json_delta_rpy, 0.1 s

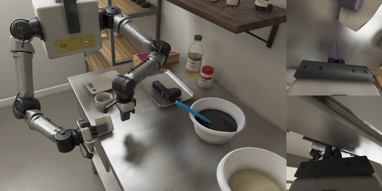R 558 -28 32, -1 100 0, -78 0 -63, 2. L 571 68 63, 0 0 -100, -100 -1 0, 0. Base. Camera 1327 -242 790, -71 38 -60, 46 89 1

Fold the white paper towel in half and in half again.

{"right": {"position": {"x": 2.8, "y": -1.5, "z": 1.1}, "rotation": {"roll": 0.5, "pitch": 6.8, "yaw": 0.3}, "grip": 0.00}}
